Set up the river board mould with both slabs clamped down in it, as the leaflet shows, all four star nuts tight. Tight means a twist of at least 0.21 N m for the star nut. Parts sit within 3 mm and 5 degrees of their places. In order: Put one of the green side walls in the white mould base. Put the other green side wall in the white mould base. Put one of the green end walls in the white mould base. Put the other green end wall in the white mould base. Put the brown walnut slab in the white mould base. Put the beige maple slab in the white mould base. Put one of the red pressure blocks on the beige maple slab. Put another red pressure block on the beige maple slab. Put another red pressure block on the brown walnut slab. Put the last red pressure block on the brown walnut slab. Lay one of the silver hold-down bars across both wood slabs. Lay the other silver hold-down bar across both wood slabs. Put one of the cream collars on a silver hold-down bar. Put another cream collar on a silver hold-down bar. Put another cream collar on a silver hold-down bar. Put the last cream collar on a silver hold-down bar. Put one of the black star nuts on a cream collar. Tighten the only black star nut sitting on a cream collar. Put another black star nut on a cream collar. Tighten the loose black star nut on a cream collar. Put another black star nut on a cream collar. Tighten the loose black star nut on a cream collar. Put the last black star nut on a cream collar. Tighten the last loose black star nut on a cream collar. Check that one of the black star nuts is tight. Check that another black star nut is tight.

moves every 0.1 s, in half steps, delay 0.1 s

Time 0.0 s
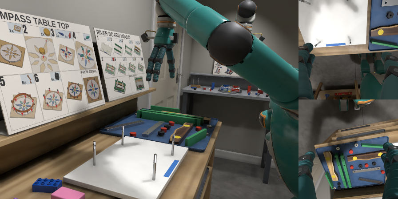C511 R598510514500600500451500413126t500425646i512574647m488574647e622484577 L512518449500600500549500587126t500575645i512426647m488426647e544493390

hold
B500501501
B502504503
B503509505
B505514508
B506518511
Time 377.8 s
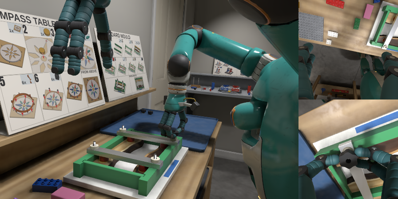C511 R524568446500600500435500424024t500478629i512519631m488519630e547482512 L477505352500600500521500598126t500575645i512426647m488426647e526481307

R500500500500522500500
R500500500500522500500
R500500500500522500500
R500500500500522500500
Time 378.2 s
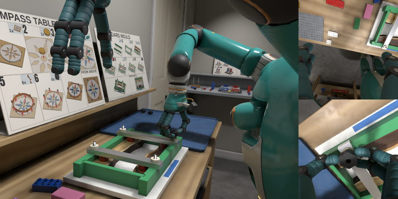C511 R524568446500600500423500436024t500478629i512519631m488519630e547482512 L477505352500600500521500598126t500575645i512426647m488426647e526481307

R500500500500520500500
R500500500500520500500
R500500500500520500500
R500500500500522500500
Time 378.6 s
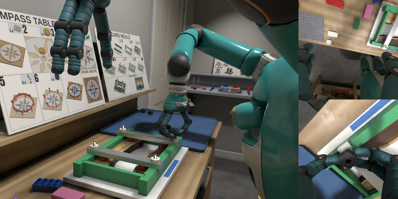C511 R524568446500600500414500449024t500478629i512519631m488519630e547482512 L477505352500600500521500598126t500575645i512426647m488426647e526481307

R500500500500522500500
R500500500500520500500
R500500500500520500500
R500500500500522500500
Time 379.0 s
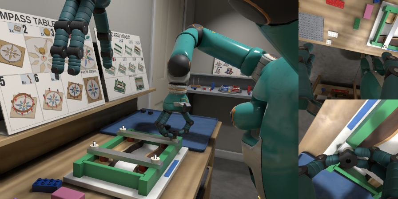C511 R524568446500600500407500464024t500478629i512519631m488519630e547481512 L477505352500600500521500598126t500575645i512426647m488426647e526481307

R500500500500522500500
R500500500500520500500
R500500500500520500500
R500500500500522500500
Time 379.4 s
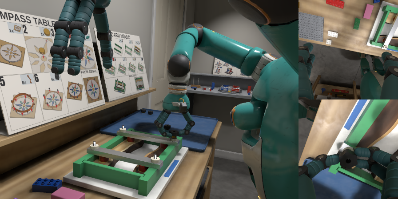C511 R524568446500600500402500479024t500478629i512519631m488519630e547481511 L477505352500600500521500598126t500575645i512426647m488426647e526481307

R500500500500522500500
R500500500500520500500
R500500500500520500500
R500500500500520500500
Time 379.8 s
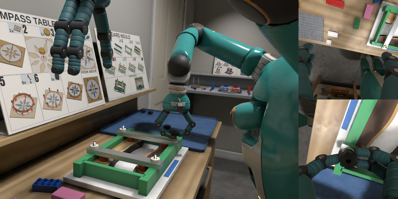C511 R524568446500600500400500495024t500478629i512519631m488519630e547480511 L477505352500600500521500598126t500575645i512426647m488426647e526481307

R500500500500512500500
hold
hold
R500500500500506500500
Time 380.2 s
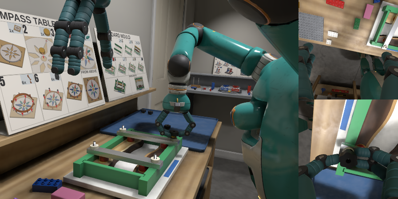C511 R524568446500600500400500503024t500478629i512519631m488519630e547480511 L477505352500600500521500598126t500575645i512426647m488426647e526481307

R500500500500530500500
R500500500500556500500
R500500500500566500500
R500500500500566500500
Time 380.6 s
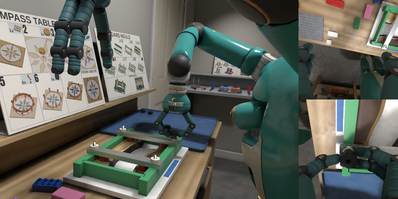C511 R524568446500600500405500532024t500478629i512519631m488519630e547480511 L477505352500600500521500598126t500575645i512426647m488426647e526481307

R500500500500566500500
R500500500500568500500
R500500500500568500500
R500500500500566500500
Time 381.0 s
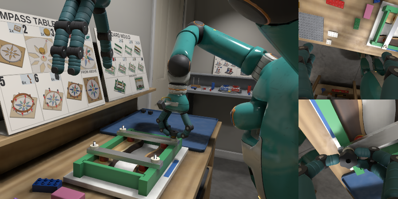C511 R524568446500600500433500574024t500478629i512519631m488519630e547478510 L477505352500600500521500598126t500575645i512426647m488426647e526481307

R500500500500566500500
R500500500500566500500
R500500500500566500500
R500500500500562500500
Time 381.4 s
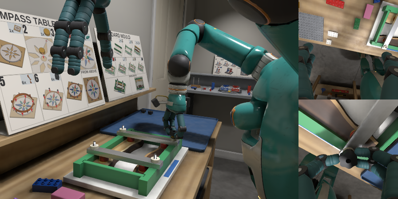C511 R524568446500600500477500597024t500478629i512519631m488519630e548477509 L477505352500600500521500598126t500575645i512426647m488426647e526481307

R500500500500542500500
R499500498500522500500
R501500497502514499500
R500500500500512500500
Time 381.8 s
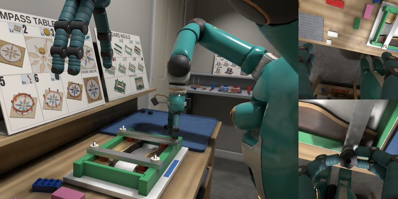C511 R524568446500600500505500600024t500478629i512519631m488519630e548476508 L477505352500600500521500598126t500575645i512426647m488426647e526481307

R500500500500512500500
R500500500500514500500
R500500500500514500500
R500500500500514500500
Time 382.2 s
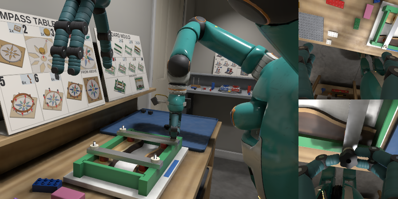C511 R524568446500600500515500599024t500478629i512519631m488519630e548474507 L477505352500600500521500598126t500575645i512426647m488426647e526481307

R500500500501514502500
R500500500500512500500
R500500500500512500500
R500500500500514500500
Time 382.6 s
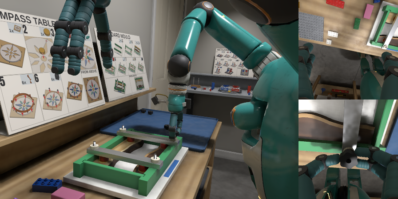C511 R524568446500600500525499597024t500478629i512519631m488519630e551462497 L477505351500600500521500598126t500575645i512426647m488426647e526481307

R500498500500514500500t500503499i500497499
R500500500500514500500
R500500500500512500500
hold
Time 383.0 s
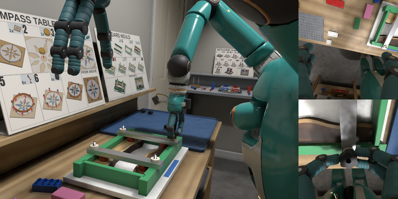C511 R524568446500600501535499594024t500478629i512519631m488519631e553456489 L477505352500600500521500598126t500575645i512426647m488426647e526481307

R500500500500502500500
hold
hold
Rt500502499i500498499m500498499e504492487
Rt500501500i500499500m500499500 Le502496499
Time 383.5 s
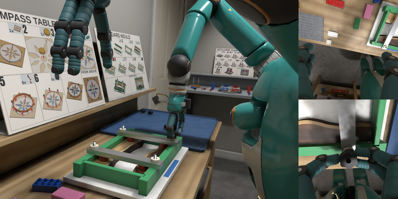C511 R524568446500600500537499593024t500478629i512519631m488519631e553455487 L477505352500600500521500598126t500575645i512426647m488426647e526481307

Rt500499500i500501500m500501500
Rt500498500i500502500m500502500
Rt500496500i500503500m500504500
Rt500497500i500503500m500503500
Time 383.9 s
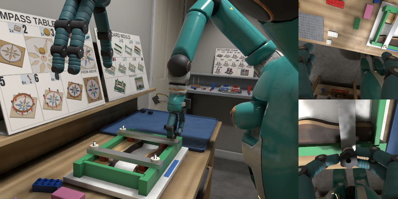C511 R524568446500600501537499593026t500477630i512520631m488520631e554453485 L477505352500600500521500598126t500575645i512426647m488426647e526481307

Ri500503500m500503500
Rt500501500
Rt500501500
hold
hold
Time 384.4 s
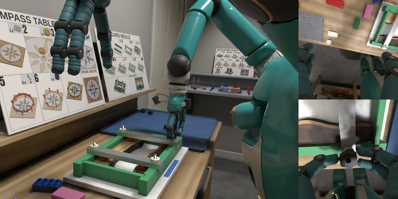C511 R524568446500600501537499593031t500475629i512523631m488523631e554453485 L477505352500600500521500598126t500575645i512426647m488426647e526481307

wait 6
Rt500496500i500504500m500504500
hold
hold
hold
hold
hold
R500500500500486500500
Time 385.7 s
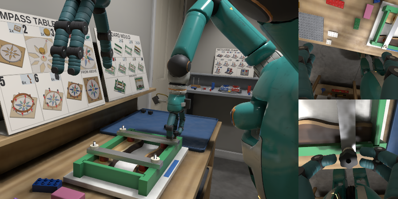C511 R524568446500600501537499593039t500471629i512527631m488527631e554453485 L477505352500600500521500598126t500575645i512426647m488426647e526481307

R500500500500462500500
R500500500500436500500
R500500500500410500500
R500500500500396500500
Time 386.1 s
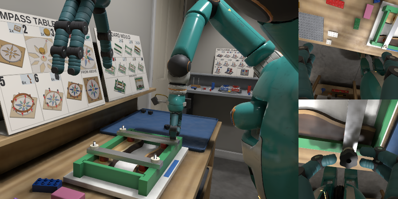C511 R524568446500600501510499600039t500471629i512527631m488527631e553456489 L477505352500600500521500598126t500575645i512426647m488426647e526481307

R500500500500394500500e490528534
R500500500502394499500
R500500500502392499500e491526527
R500502500499392498500
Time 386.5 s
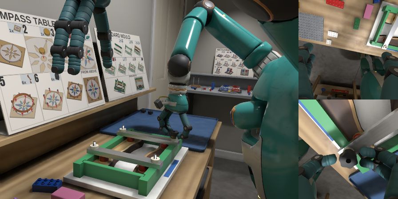C511 R524568446500600501434499575039t500471629i512527631m488527631e551462497 L477505352500600500521500598126t500575645i512426647m488426647e526480307

R498500501499390498500e495524525
R498500501500392500500
R500500500500392500500
R502500499500392500500e495522516
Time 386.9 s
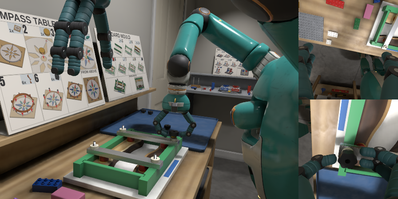C511 R524568446500600501400500502039t500471629i512527631m488527631e549468502 L477505352500600500521500598126t500575645i512426647m488426647e526481307

R502500499499392498500
R500500500502392499500e496520513
R500500500500390500500
R501500497500390500500e496516509
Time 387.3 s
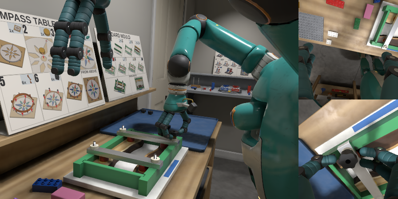C511 R524568446500600501431500428039t500471629i512527631m488527631e548473506 L477505352500600500521500598126t500575645i512426647m488426647e526481307

R500506500501392497500
R498498501502392499500e497516511
R498496501500392500500
R502502499500390500500e497516508
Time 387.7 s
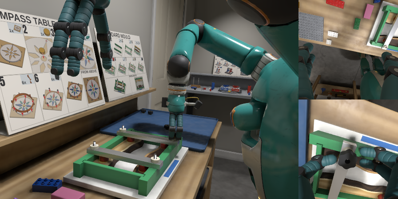C511 R524568446500600501507501400039t500471629i512527631m488527631e547477509 L476505352500600500521500598126t500575645i512426647m488426647e526481307

R500502500499390498500
R498498501499392498500e499512507
R500500500500392500500
R500498500500390500500
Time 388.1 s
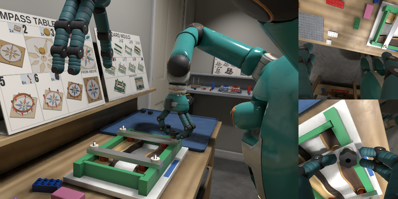C511 R524568446500600500578500438039t500471629i512527631m488527631e547480511 L477505352500600500521500598126t500575645i512426647m488426647e526481307

R500500500500392500500e498514505
R500502500500392500500
R502502499500390500500e497510504
R500502500500402500500
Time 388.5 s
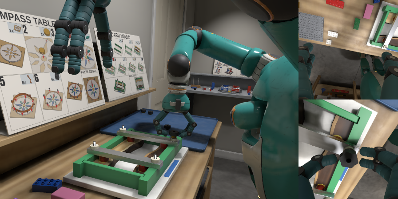C511 R524568446500600500599500516039t500471629i512527631m488527631e546484512 L477505352500600500521500598126t500575645i512426647m488426647e526480307

R500498500500424500500
R500498500500450500500
R500500500500478500500
R500500500
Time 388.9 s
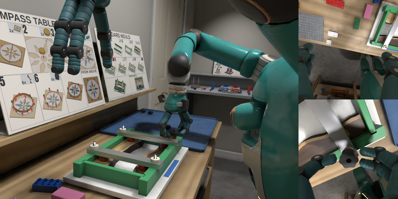C511 R524568446500600500573500569039t500471629i512527631m488527631e546486513 L477505352500600500521500598126t500575645i512426647m488426647e526481307

hold
hold
Rt500508500i500495500m500495500
hold
Ri500495500m500495500
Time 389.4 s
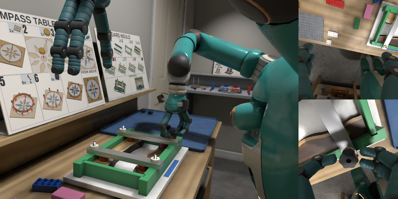C511 R524568446500600500571500570038t500472629i512527631m488527631e546486513 L477505352500600500521500598126t500575645i512426647m488426647e526481307

Rt500502500i500495500m500495500
Rt500496500i500495500m500495500
Ri500495500m500495500
Rt500498500i500499500m500499500
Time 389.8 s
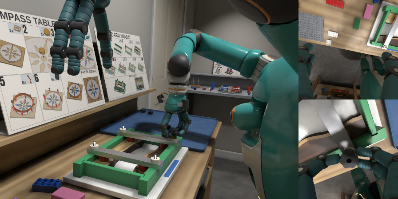C511 R524568446500600500571500570027t500477630i512521631m488521631e546486513 L477505352500600500521500598126t500575645i512426647m488426647e526481307

Rt500503499i500498499m500498499
Rt500507497i500496497m500496497
Rt500509496i500494497m500494497
Rt500507497
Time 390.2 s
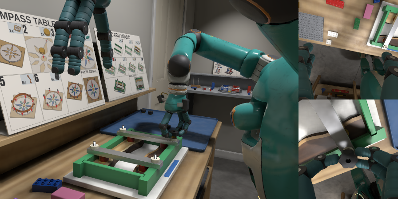C511 R524568446500600500571500570025t500477629i512519631m488519631e546486513 L477505352500600500521500598126t500575645i512426647m488426647e526481307

Rt500507498i500493498m500493498
hold
Rt500507497i500493497
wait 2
R500500500500524500500
R500500500500552500500e502488495
R500498500500576500500
